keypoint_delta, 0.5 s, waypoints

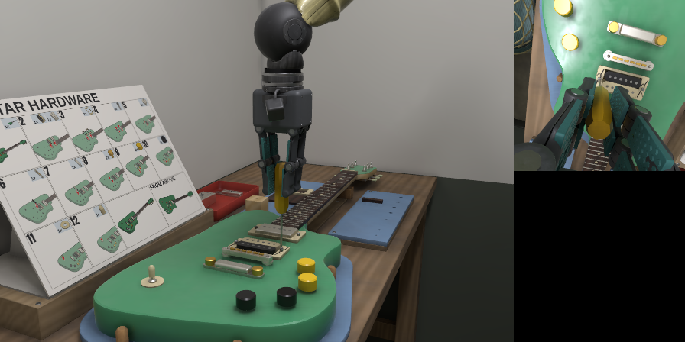R 40 209 771, 0 100 0, -88 0 47, 20. Base. Camera 379, 0 24 97, 100 0 0

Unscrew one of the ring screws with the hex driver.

R501506501482500511516500489 B500500500
